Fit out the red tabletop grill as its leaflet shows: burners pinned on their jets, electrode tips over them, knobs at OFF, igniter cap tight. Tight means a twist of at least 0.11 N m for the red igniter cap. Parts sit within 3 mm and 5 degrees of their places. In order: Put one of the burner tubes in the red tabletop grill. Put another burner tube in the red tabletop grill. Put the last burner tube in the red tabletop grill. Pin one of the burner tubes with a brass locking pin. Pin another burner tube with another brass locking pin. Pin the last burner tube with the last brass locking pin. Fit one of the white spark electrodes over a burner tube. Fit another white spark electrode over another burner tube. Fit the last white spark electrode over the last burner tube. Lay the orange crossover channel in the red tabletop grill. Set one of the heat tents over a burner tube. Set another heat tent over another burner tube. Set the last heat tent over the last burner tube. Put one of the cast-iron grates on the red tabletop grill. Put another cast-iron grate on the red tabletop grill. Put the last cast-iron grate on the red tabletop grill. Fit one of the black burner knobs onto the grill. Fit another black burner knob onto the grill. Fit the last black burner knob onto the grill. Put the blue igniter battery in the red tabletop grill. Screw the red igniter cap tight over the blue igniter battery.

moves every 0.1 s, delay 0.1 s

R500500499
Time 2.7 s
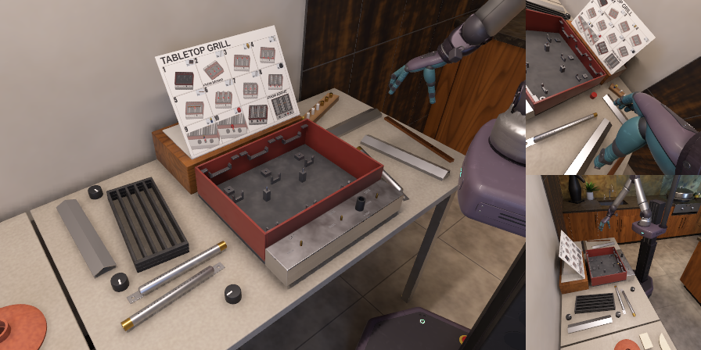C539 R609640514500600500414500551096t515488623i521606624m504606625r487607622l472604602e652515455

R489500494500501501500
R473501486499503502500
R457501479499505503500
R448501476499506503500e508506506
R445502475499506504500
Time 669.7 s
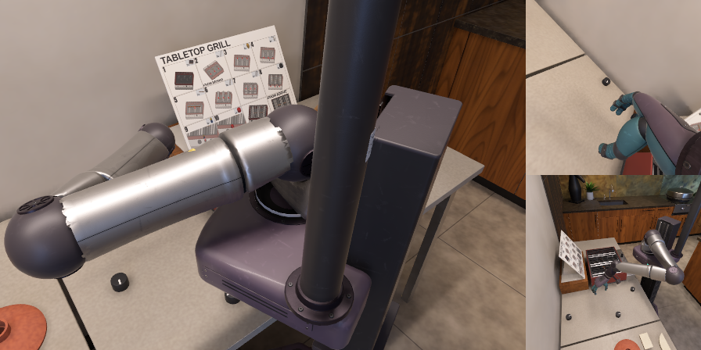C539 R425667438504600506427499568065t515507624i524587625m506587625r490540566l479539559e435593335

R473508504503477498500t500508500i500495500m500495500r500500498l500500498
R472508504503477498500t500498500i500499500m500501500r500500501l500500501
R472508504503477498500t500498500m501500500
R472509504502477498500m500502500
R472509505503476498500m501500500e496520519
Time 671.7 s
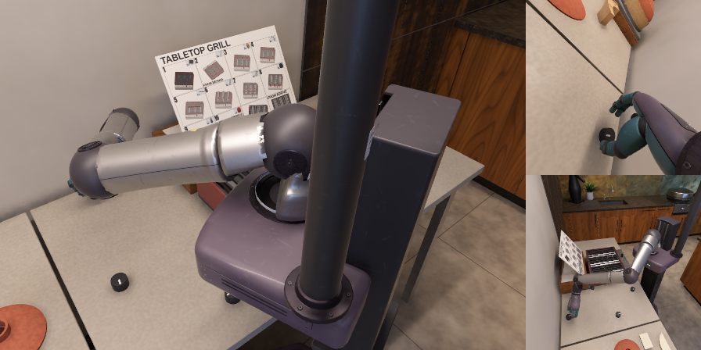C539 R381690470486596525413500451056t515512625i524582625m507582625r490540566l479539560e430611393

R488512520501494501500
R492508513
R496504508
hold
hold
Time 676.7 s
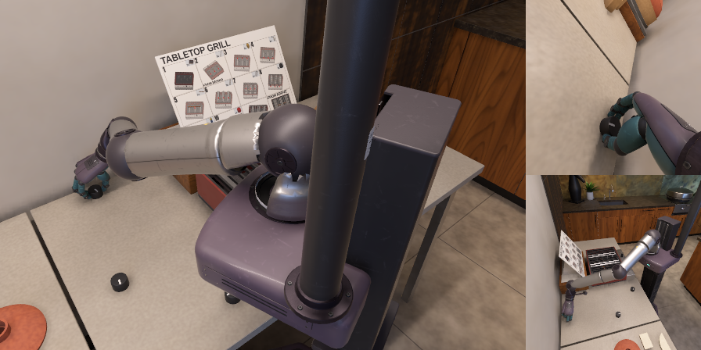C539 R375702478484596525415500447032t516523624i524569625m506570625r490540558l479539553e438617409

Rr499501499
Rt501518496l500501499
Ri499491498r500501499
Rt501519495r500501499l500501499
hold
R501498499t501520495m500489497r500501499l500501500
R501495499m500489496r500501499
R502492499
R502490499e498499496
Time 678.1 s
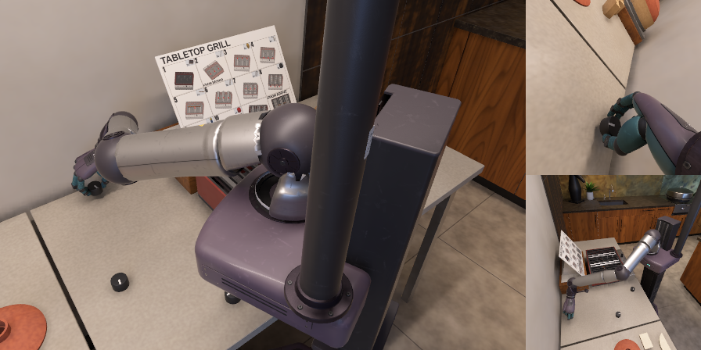C539 R377696475484595525415500447031t515523624i524568625m507570625r490543556l478542551e434615404

R511482486
R508486490
R506491494
hold
hold
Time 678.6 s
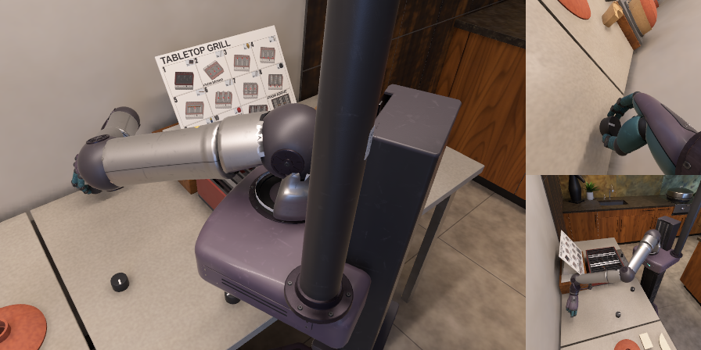C539 R381690471484596525415500447031t515523624i524568625m507570625r490543556l478542551e431611395

R501499499
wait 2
R509492489499507500500e496499479
R517485478498514499500e492494460
R523479469498520499500
R525478466497522499500
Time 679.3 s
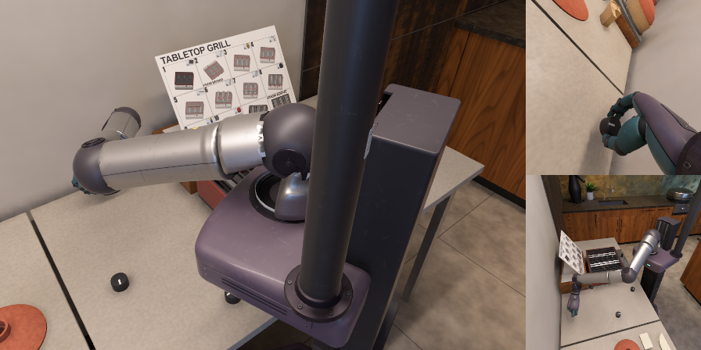C539 R383688468486596525413500451031t515523624i524568625m507570625r490543556l478542551e429610390

R525481470497523499500
R524483475497523499500
R524485480498522499500e500486458
R523486482498522499500
R523487483498522499500
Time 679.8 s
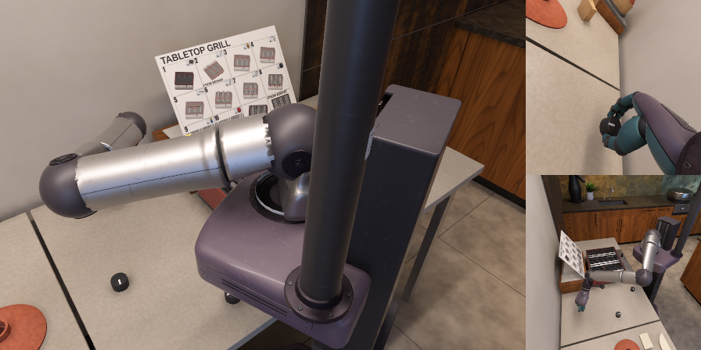C539 R392681456495597525402499481031t515523624i524568625m507570625r490543556l478542551e427603369

R523487483498522500500
R524488483498521500500i498490497
R524488483498521500500
R523488483498522499500e507482468
R523488484498522499500
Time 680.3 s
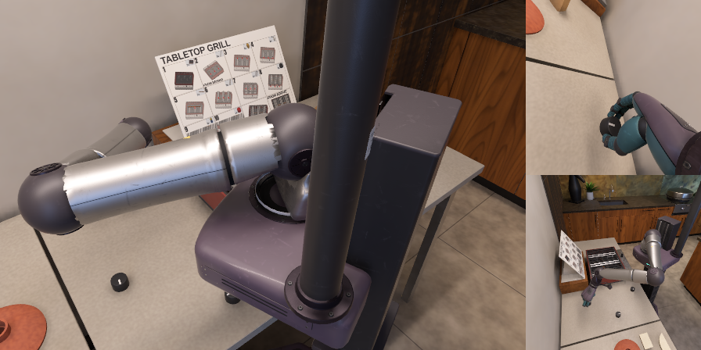C539 R403675448502598522401499514031t515523624i524568625m507569625r490543556l478542551e428595353

R524488486499523500500
R525489489499523500500
R526490490500524500500
R526490491500524500500
R527490492500524500500
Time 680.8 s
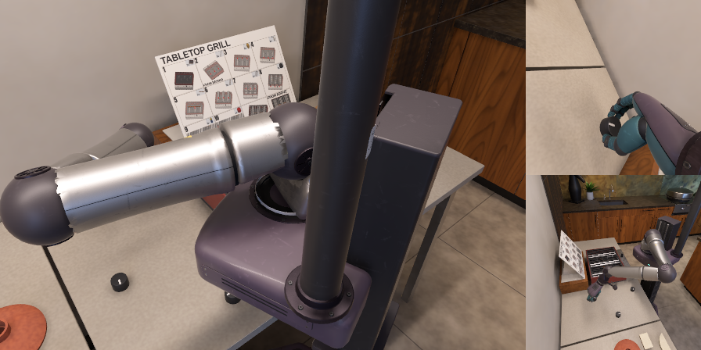C539 R411671443509598519409500542031t515523624i523568625m507569625r490543556l478542551e431588344

R528490493499524500500
R528490493499524500500
R528490492499524500500
R528490492500524500500
R528490492500524500500
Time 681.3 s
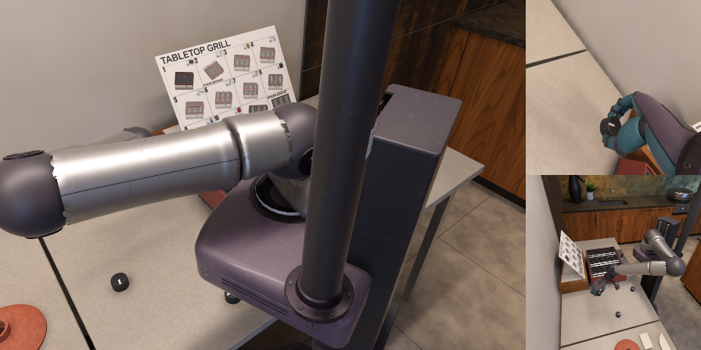C539 R423667439514598514431500572031t515523624i523568625m507569625r490543556l478542551e435573337

R528490493500525500500
R528491493500525500500
R528492497500525500500
R528494500500524500500
R528496502500523500500
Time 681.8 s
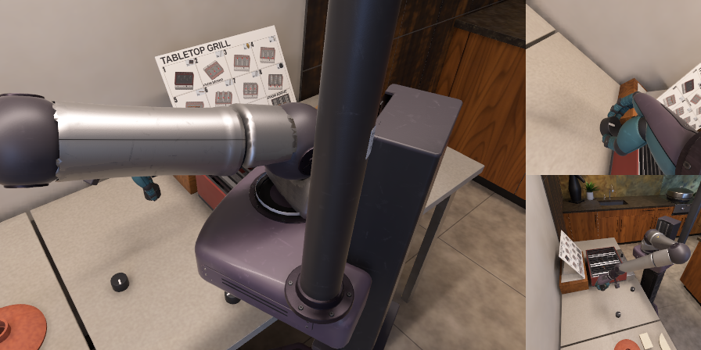C539 R433664437517598508456500590031t515523624i523568625m507569625r490543556l478542551e437558340

R528497502500523500500
R528497502500523500500
R529496502500524500500
R529496503500524499500
R528497503499524499500
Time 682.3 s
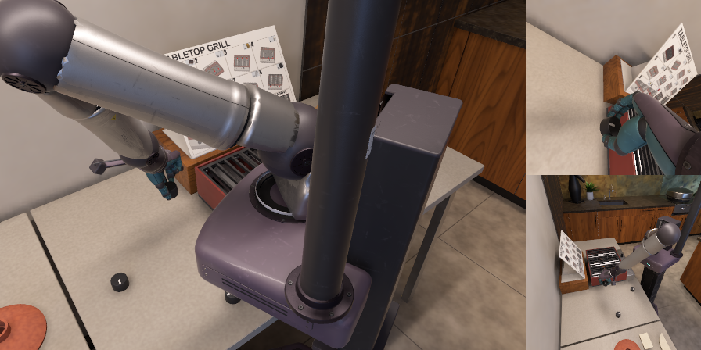C539 R444663437519598503488500599031t515523624i523568625m507569625r490543556l478542551e440539359

R528497503499524499500
R528497503499524500500
R529497503500524500500
R529497502500524500500e508493525
R526499501500524500500
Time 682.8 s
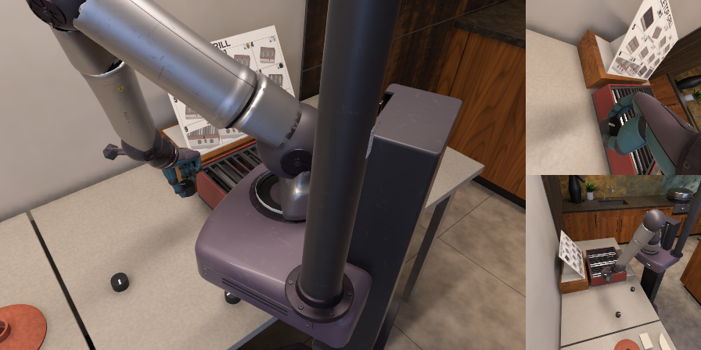C539 R456662438519598495524500597031t515523624i523568625m507569625r490543556l478542551e445529378

R522500499500523499500
R520501498500523499500
R519501497501523499500
R519501496501524499500e507498527
R518502496501523499500e509498531
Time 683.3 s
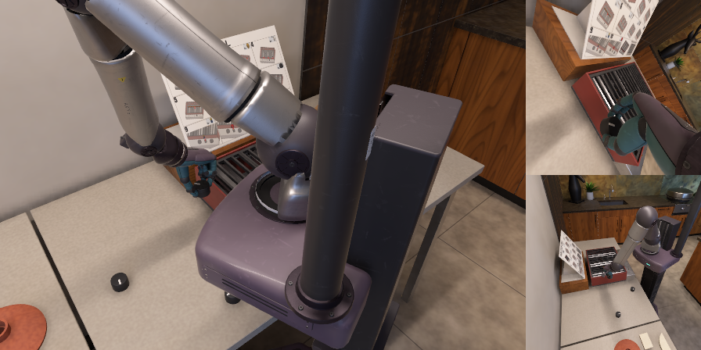C539 R464662437517598491552499586031t515523624i523568625m507569625r490543556l478542551e447529385

R516501497500520499500e509498530
R513501498500516500500e508498524
R509500499500511500500e506498518
Re505499514
R503500500500503500500
